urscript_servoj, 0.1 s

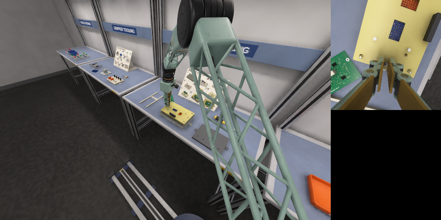R joints -38 51 80 0 50 133, 757 561 947, 0 0 -100, -100 10 0, 9. Torso joints 155. Camera 55 246 1590, 66 32 -68, 44 -90 0
servoj([-0.6570, 0.8898, 1.3904, 0.0011, 0.8644, 2.3250])
rq_move(242)
set_torso([0.155])

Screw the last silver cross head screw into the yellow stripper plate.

servoj([-0.6546, 0.8889, 1.3924, 0.0027, 0.8627, 2.6965])
rq_move(255)
